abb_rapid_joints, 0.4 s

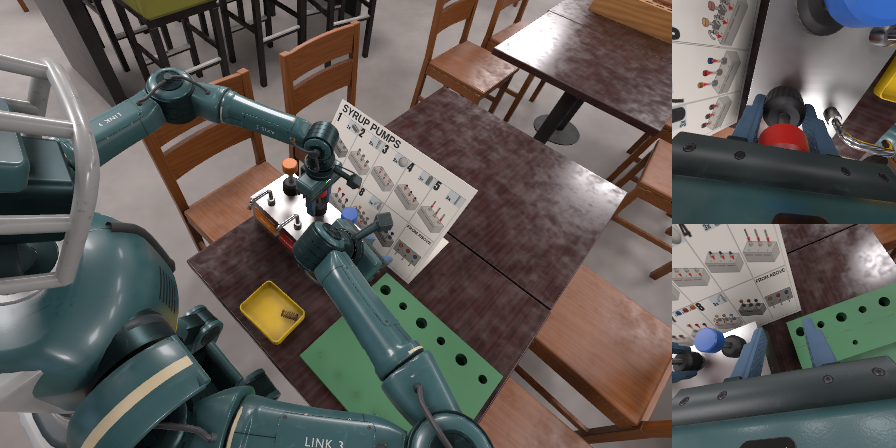R joints 107 56 -102 133 -127 84 -89, 469 -217 244, 69 -13 -71, -18 -98 0, 44. L joints 96 8 -101 70 -81 82 157, 519 -2 144, 0 0 -100, -100 -9 0, 44. Torso joints 339. Base. Camera 122 -376 850, 45 35 -82, 69 -72 7
T_ROB_R: MoveAbsJ [106.9,56.2,-102.3,133.3,-127.0,83.7,-89.3], vmax, fine, tool0;
T_ROB_R: g_MoveTo 44.1;
T_ROB_L: MoveAbsJ [95.6,7.6,-101.4,70.0,-80.9,81.8,156.7], vmax, fine, tool0;
T_ROB_L: g_MoveTo 43.8;
Set_torso [339.3];
Set_base [0.0,0.0,0.0];

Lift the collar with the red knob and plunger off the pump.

T_ROB_L: MoveAbsJ [96.2,7.6,-101.0,69.9,-80.5,82.5,156.6], vmax, fine, tool0;
T_ROB_L: g_MoveTo 33.8;
Set_base [0.1,0.0,0.0];
